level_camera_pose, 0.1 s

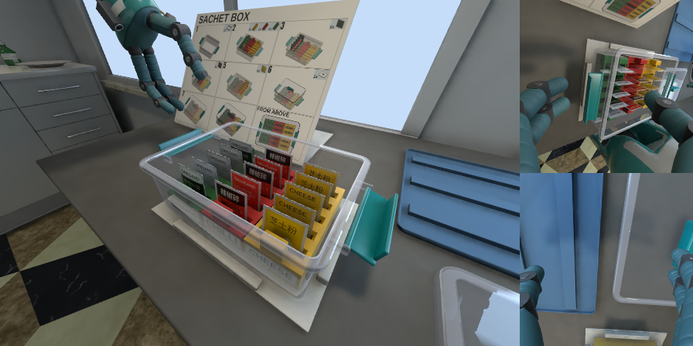R 295 124 69, 0 100 0, -46 0 -89, 126, tips 0 -75 146, 12 73 147, -12 74 147. L -127 67 336, 55 79 -28, 70 -61 -36, 78, tips 0 48 146, 12 -47 147, -12 -47 147. Base. Head 15 35. Camera 209, 0 58 81, 100 0 0
R574531267500600500454500411126t500500500i500500500m500500500 L468517334555579472570439464078t500500500i500500500m500500500 B500500500 E500500

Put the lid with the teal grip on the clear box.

Rt500499500 B496503496 E500499
